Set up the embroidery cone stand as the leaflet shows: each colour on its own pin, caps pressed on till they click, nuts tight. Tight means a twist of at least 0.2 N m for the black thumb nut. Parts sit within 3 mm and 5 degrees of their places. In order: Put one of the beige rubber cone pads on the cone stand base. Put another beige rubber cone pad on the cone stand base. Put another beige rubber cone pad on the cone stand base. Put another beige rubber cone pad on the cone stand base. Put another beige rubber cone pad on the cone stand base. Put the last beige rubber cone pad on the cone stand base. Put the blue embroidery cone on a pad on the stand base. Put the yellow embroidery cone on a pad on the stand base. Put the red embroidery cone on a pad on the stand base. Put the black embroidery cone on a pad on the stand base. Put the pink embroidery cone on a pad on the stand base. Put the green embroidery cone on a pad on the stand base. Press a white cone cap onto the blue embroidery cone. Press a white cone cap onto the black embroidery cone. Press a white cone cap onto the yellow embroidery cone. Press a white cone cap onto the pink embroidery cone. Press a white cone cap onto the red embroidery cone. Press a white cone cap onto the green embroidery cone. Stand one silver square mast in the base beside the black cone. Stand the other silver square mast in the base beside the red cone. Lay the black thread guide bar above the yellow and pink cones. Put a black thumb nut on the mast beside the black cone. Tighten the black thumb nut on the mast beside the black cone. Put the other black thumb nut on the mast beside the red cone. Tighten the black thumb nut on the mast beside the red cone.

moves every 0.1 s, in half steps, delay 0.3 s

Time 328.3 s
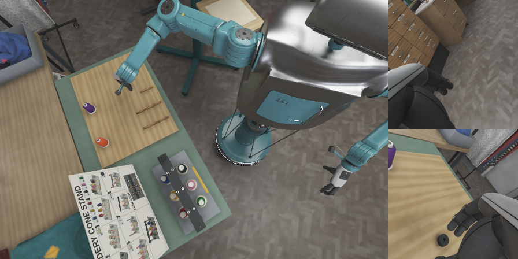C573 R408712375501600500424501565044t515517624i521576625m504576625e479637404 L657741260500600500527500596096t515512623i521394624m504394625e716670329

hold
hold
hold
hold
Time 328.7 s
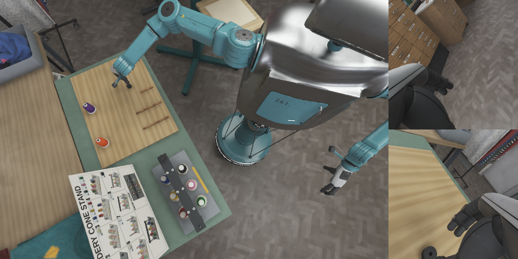C573 R403715385500600500425500567044t515517624i521576625m504576625e479638404 L657741260500600500527500596096t515512623i521394624m504394625e716670329

R501516502500502500500
R501534502
R503552501
R503560501
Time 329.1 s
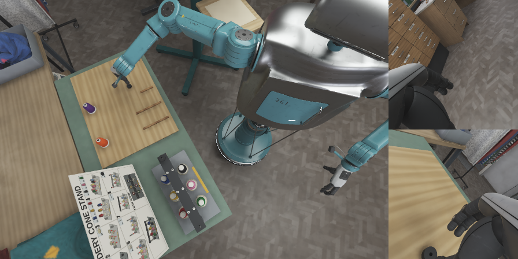C573 R403715385500600500425500567044t515517624i521576625m504576625e479638404 L657741260500600500527500596096t515512623i521394624m504394625e716670329

R503552501
R502536499
R502518499
hold
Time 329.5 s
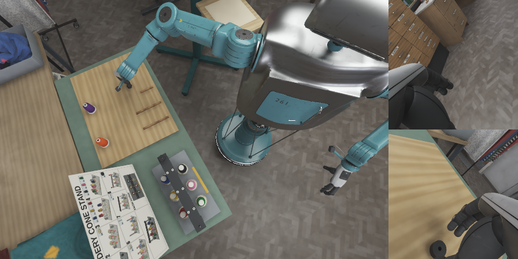C573 R403725385500600500426500567044t515517624i521576625m504576625e477640400 L657741260500600500527500596096t515512623i521394624m504394625e716670329

hold
hold
Rt500505500i500495500m500495500
Rt500511500i500489500m500490500
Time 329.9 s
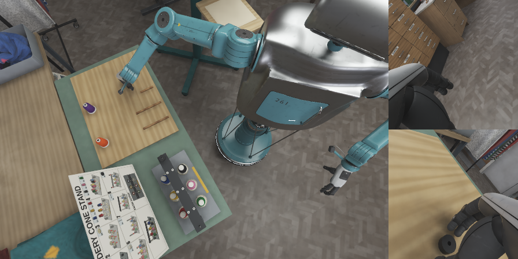C573 R403730385500600500426500567044t515517624i521576625m504576625e476642398 L657741260500600500527500596096t515512623i521394624m504394625e716670329

Rt500511500i500489500m500489500
Rt500510500i500488500m500489500
Rt500509500i500495500m500490500
Rt500499500i500499500m500501500
Rt501505498i500497498m500500499
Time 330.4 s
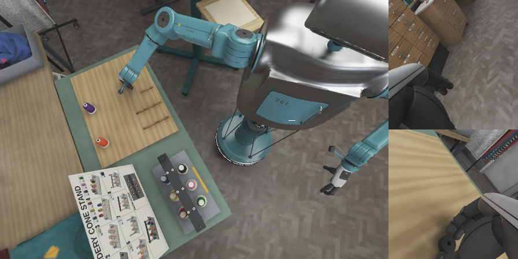C573 R403730385500600500426500567027t515526624i521567625m504568625e476642398 L657741260500600500527500596096t515512623i521394624m504394625e716670329

Rt501511496i500493497m500498498
Rt502516495i500490497m500496498
Rt501514496m500496498
Ri499490497m500495498
